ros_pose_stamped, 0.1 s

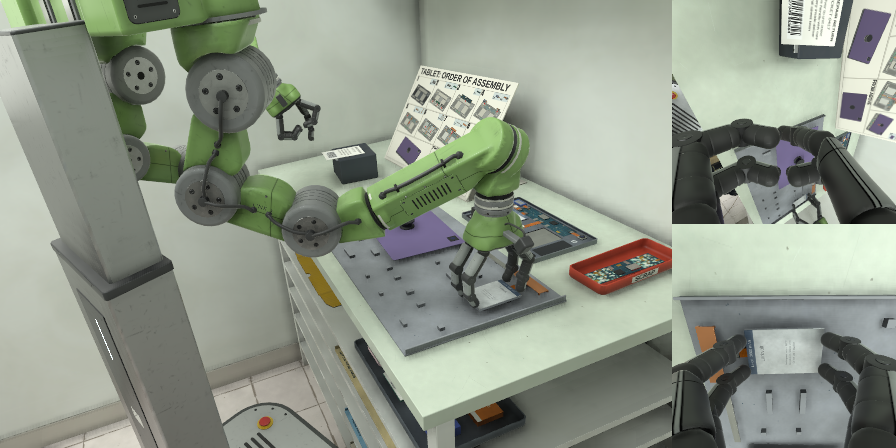R 334 -477 29, -1 0 -100, -91 40 1, 74, tips 19 -45 147, 18 45 147, -18 45 147, -18 -45 147. L 470 131 179, 35 -34 -87, 75 -45 48, 0, tips 0 0 147, 18 -11 108, -18 -11 108, -18 11 109. Base. Camera -306 -848 540, 58 68 -45, 72 -68 -12
right_pose: {position: {x: 0.3344, y: -0.4773, z: 0.0293}, orientation: {x: 0.546, y: -0.838, z: -0.004, w: 0.005}}
right_gripper: {position: 0.0744}
right_thumb: {thumb_x: 0.0185, thumb_y: -0.0452, thumb_z: 0.1465}
right_index: {index_x: 0.0184, index_y: 0.0452, index_z: 0.1466}
right_middle: {middle_x: -0.0184, middle_y: 0.0451, middle_z: 0.1467}
right_ring: {ring_x: -0.0184, ring_y: -0.0452, ring_z: 0.1466}
left_pose: {position: {x: 0.4703, y: 0.1312, z: 0.1788}, orientation: {x: 0.850, y: 0.463, z: 0.072, w: 0.241}}
left_gripper: {position: 0.0000}
left_thumb: {thumb_x: -0.0001, thumb_y: -0.0003, thumb_z: 0.1471}
left_index: {index_x: 0.0184, index_y: -0.0111, index_z: 0.1085}
left_middle: {middle_x: -0.0184, middle_y: -0.0110, middle_z: 0.1082}
left_ring: {ring_x: -0.0184, ring_y: 0.0110, ring_z: 0.1086}
base: {forward: 0.0000, left: 0.0000, turn_left: 0.000}

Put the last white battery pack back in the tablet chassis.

right_gripper: {position: 0.0530}
right_thumb: {thumb_x: 0.0185, thumb_y: -0.0333, thumb_z: 0.1465}
right_index: {index_x: 0.0184, index_y: 0.0334, index_z: 0.1466}
right_middle: {middle_x: -0.0184, middle_y: 0.0334, middle_z: 0.1467}
right_ring: {ring_x: -0.0184, ring_y: -0.0335, ring_z: 0.1466}
left_pose: {position: {x: 0.4701, y: 0.1312, z: 0.1789}, orientation: {x: 0.850, y: 0.463, z: 0.072, w: 0.241}}
left_thumb: {thumb_x: -0.0002, thumb_y: -0.0003, thumb_z: 0.1471}
left_index: {index_x: 0.0184, index_y: -0.0115, index_z: 0.1084}
left_middle: {middle_x: -0.0184, middle_y: -0.0108, middle_z: 0.1079}
left_ring: {ring_x: -0.0184, ring_y: 0.0111, ring_z: 0.1088}
base: {forward: 0.0001, left: 0.0000, turn_left: 0.000}
